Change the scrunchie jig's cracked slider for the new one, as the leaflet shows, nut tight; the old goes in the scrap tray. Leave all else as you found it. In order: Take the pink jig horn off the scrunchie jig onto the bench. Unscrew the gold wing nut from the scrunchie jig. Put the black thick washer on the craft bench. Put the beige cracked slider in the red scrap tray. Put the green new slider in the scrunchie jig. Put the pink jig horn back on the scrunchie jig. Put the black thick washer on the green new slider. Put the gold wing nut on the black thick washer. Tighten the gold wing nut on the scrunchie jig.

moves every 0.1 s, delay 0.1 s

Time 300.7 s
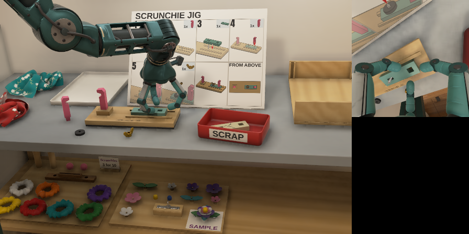C525 R480622528497600501532502405045t500470637i526515636m473516637e433549477

hold
hold
R499495500500499500500t500503500i498499500m503499500
R497489500500498500500t500503499i498499499m503498499
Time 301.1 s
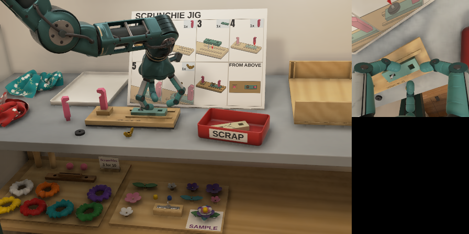C525 R480620528497600501533502406045t500469637i526515636m473516637e432550477

R494485501500497500500t500502500i498499500m502499500
R489482501500496500500t500502499i498499499m502499499
R481481502500494499500t500501500i500500501m500500501
R473482503500493499500t500500501
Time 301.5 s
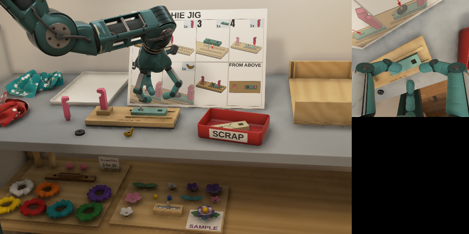C525 R477614528498600501537502407040t500472636i525514636m475514636e429551476

R467485502500492500500t500499500
R465487501499492500500
R464487501499492500500
R464487502500492500500m500500499
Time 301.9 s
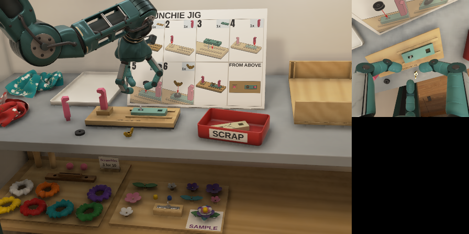C525 R464607529499600501548501412040t500472636i525514637m475514637e420556473

R464491504500492500500
R464495506500492500500
R464498508500493501500
R464499510500493501500
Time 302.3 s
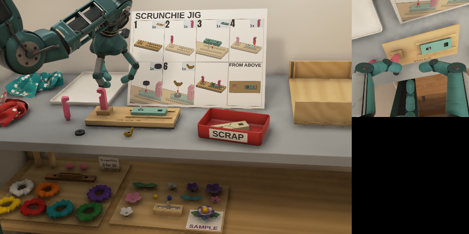C525 R448602530500600501559501419040t500471636i525514637m475514636e411559471

R463500509500493500500
R463500508500493500500
R463500508500493500500
R463500509500493500500
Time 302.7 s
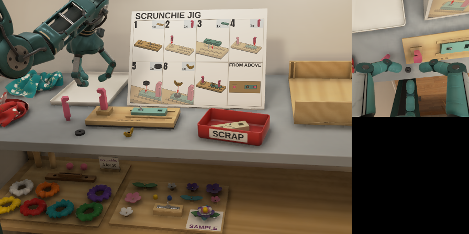C525 R431602534500600500567500426040t500471636i525514637m475514636e405560469

R464504508500493500500
R468508507500494500500
R477513505
R486517503500499501500
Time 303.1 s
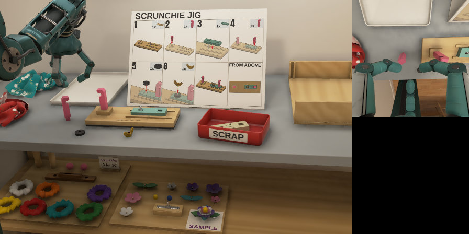C525 R416604538501600500574499433040t500471636i525514637m475514636e400561468

R492516501
R495512500
R498506500
hold
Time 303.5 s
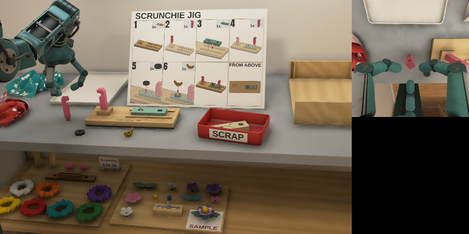C525 R411610539500600500575500434040t500471636i525514637m475514636e399561467

hold
R500503501501498500500
R500507502500496500500
R500511502500497500500
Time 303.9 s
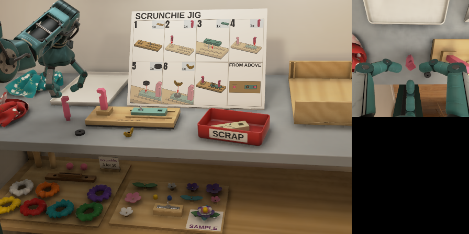C525 R411611539500600501576500434040t500471636i525514637m475514636e399561467

R501513502500498500500
R501516501
R500518500
R500518499
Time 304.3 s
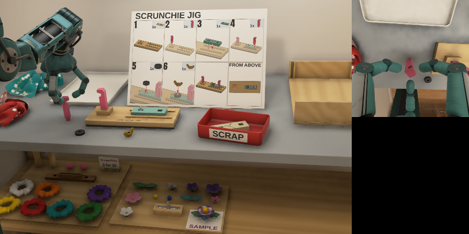C525 R411617540500600500578500437040t500471636i525514637m475514636e399561468

R499518499
R499515500
R500511500
R500505500
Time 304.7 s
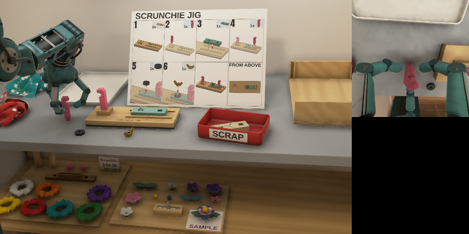C525 R411625539500600500578500437040t500471636i525514637m475514636e399561468

hold
hold
R501500500t500503500i497498499m502499500
R501500501500499500500t500505500i495497499m504498500
R501500501
